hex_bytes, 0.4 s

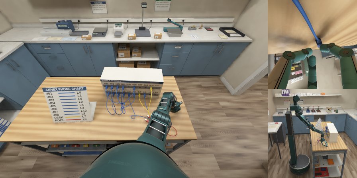R 370 775 468, 57 68 47, -5 -54 84, 19, tips 0 -9 152, 25 14 152, -14 8 152. Base. Head 0 50. Camera 807, 0 77 64, 100 0 0

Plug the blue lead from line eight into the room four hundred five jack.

82581D801800800800D738008008007BC7DA7FD800800800800800800800800
